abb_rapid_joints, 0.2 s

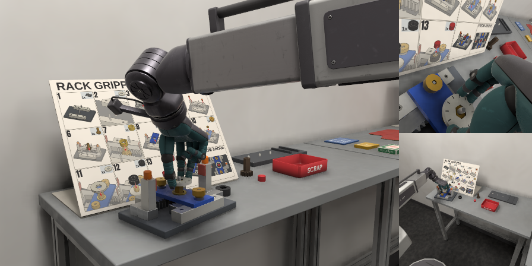R joints -12 83 137 -38 -79 85, 701 25 76, -2 -1 -100, 37 -93 1, 38, tips 15 18 122, 24 71 123, 7 71 123, -8 29 64, -17 31 57. Torso joints 713. Camera 165 490 280, 71 -69 -16, -70 -72 -1
MoveAbsJ [-11.7,82.8,137.1,-37.6,-79.1,85.4], vmax, fine, tool0;
g_MoveTo 38.1;
Set_thumb [14.9,17.7,121.9];
Set_index [24.3,70.7,123.1];
Set_middle [6.9,70.9,123.0];
Set_ring [-7.9,28.9,64.2];
Set_little [-17.2,30.8,56.5];
Set_torso [713.2];

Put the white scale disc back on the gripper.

MoveAbsJ [-11.6,82.7,135.6,-37.6,-79.0,85.4], vmax, fine, tool0;
g_MoveTo 23.1;
Set_thumb [17.1,41.2,115.9];
Set_index [22.8,59.6,120.9];
Set_middle [6.0,59.3,118.8];
Set_ring [-8.2,29.4,63.1];
Set_little [-15.8,30.6,57.8];
